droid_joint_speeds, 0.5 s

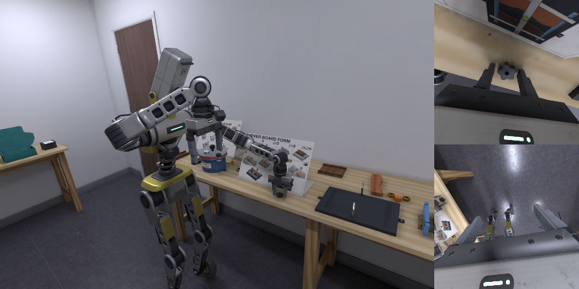R joints 110 32 -80 71 -79 115 -137, 499 -199 437, 0 0 -100, 0 -100 0, 110. L joints 45 35 -46 67 -128 87 -65, 514 304 21, 0 0 -100, 99 12 0, 48. Torso joints 472. Base. Camera 974 -690 699, -62 71 -33, 77 64 -9

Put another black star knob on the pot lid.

[0.00, 0.00, 0.00, 0.00, 0.00, 0.00, 0.00, 0.00, 0.00, 0.00, 0.00, 0.00, 0.00, 0.00, 0.00, 0.78, 0.000, 0.000, 0.000, 0.000]
